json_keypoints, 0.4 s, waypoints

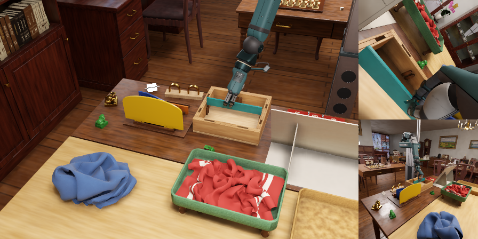R 324 601 90, 28 -2 -96, 5 100 -1, 1, tips 15 38 124, 22 53 125, 4 55 125. Base. Camera 3 1778 972, 33 -71 -62, -92 -39 -5
{"arm": {"points": [290.5, 603.7, 205.3, 323.7, 590.8, 90.3, 324.8, 611.4, 90.1], "thumb": [14.8, 38.2, 124.0], "index": [22.2, 52.5, 125.2], "middle": [3.8, 55.1, 124.6]}, "base": [0.0, 0.0, 0.000]}

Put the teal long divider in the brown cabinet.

{"arm": {"points": [291.6, 604.9, 201.0, 324.7, 592.6, 85.9, 325.7, 612.6, 85.8], "thumb": [17.5, 57.5, 116.3], "index": [20.0, 39.5, 119.5], "middle": [4.3, 48.5, 121.2]}, "base": [0.1, 0.0, 0.000]}
